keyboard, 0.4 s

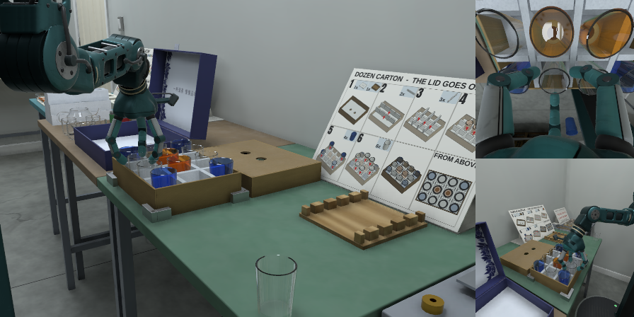R -224 276 968, 1 100 0, 3 0 -100, 56, tips 0 -36 152, 32 18 152, -31 18 152. Base. Camera 363, 0 28 96, 100 0 0

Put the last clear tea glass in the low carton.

> r25 thumb 0 -1 1
